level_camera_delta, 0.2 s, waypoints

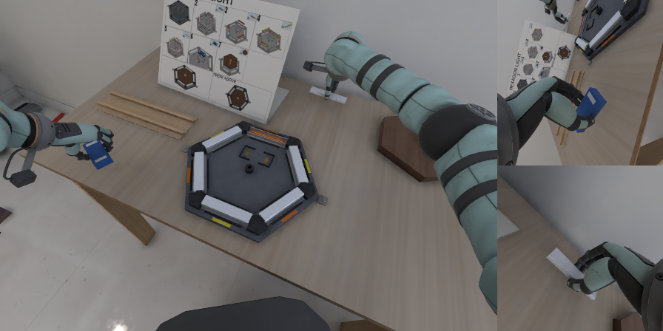R 260 448 609, 1 100 1, 46 -1 89, 21, tips 13 23 104, 18 56 105, 4 57 105. L -333 408 330, -19 96 22, -76 0 -65, 31, tips 12 -17 104, 18 -61 105, 3 -62 105. Base. Head -8 46. Camera 497, 2 81 59, 100 -2 0

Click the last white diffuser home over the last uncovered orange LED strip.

R486479471499500500486t500505499i500497499m500499499 L500500500500500500485t502486497i500510498m500505499 B500500500
